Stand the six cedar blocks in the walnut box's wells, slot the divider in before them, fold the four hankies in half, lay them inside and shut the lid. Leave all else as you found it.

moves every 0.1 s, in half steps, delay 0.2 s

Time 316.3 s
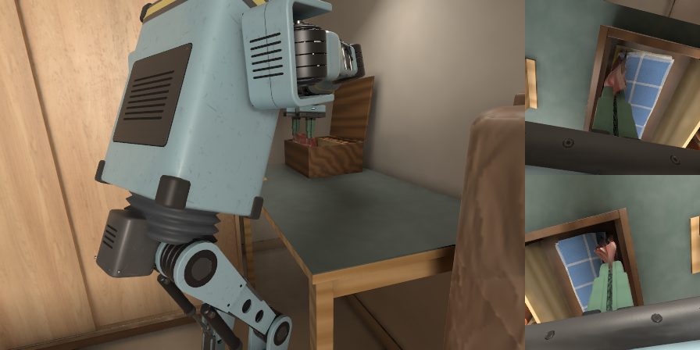C514 R544537531494599488403491477003e559476462 L533537571492600498597509523002e466488545

hold
hold
hold
hold
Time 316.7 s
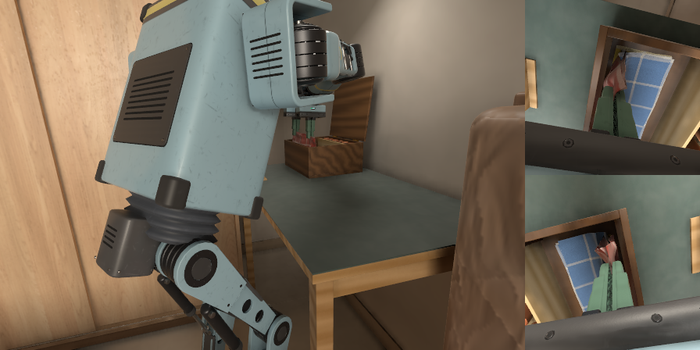C514 R544537531494599488403491477003e559476462 L534537571492600498597509523002e466488545

hold
R500514500 L500514500
R501526502 L501526502
R505528501 L505530501
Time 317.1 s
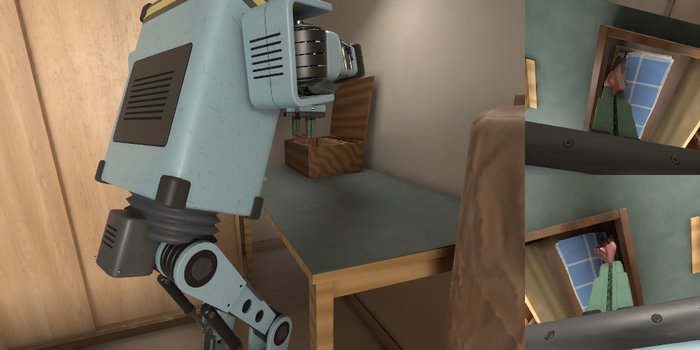C514 R544537531494599488403491477003e559476462 L534537571492600498597508523002e466488545

R511522503501500497500 L511522503501500497500
R514518504 L514520504502500496500
R514516504502500496500 L514520504
R514518504 L515520503501500497500
